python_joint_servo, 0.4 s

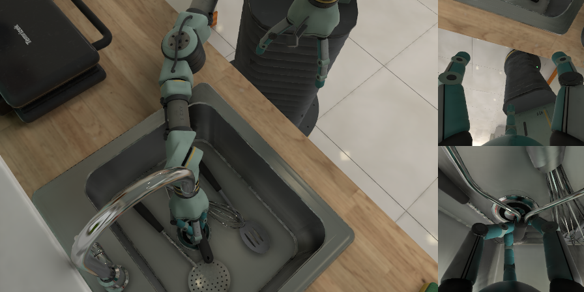R joints 78 20 -76 34 -121 70 85, 770 -257 30, 43 13 -89, 1 99 15, 19, tips 0 -2 140, 23 16 150, -21 7 144. L joints 125 0 -91 71 -101 125 -61, 449 -64 372, 0 0 -100, 0 -100 0, 142, tips 0 82 147, 71 -41 147, -71 -41 147. Torso joints 250. Camera 979 -235 974, -44 3 -90, -8 99 7
right.servo_j([1.363, 0.357, -1.319, 0.587, -2.120, 1.214, 1.483])
right.gripper.move(0.019)
right.move_thumb(0.000, -0.002, 0.140)
right.move_index(0.023, 0.016, 0.150)
right.move_middle(-0.021, 0.007, 0.144)
left.servo_j([2.176, 0.006, -1.580, 1.233, -1.764, 2.189, -1.061])
left.gripper.move(0.142)
left.move_thumb(0.000, 0.082, 0.147)
left.move_index(0.071, -0.041, 0.147)
left.move_middle(-0.071, -0.041, 0.147)
torso.move(0.250)

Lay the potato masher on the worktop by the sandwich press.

right.servo_j([1.366, 0.364, -1.324, 0.603, -2.126, 1.222, 1.493])
right.gripper.move(0.035)
right.move_thumb(0.000, -0.028, 0.151)
right.move_index(0.018, 0.010, 0.148)
right.move_middle(-0.024, 0.015, 0.147)
left.servo_j([2.176, 0.007, -1.579, 1.235, -1.765, 2.189, -1.059])
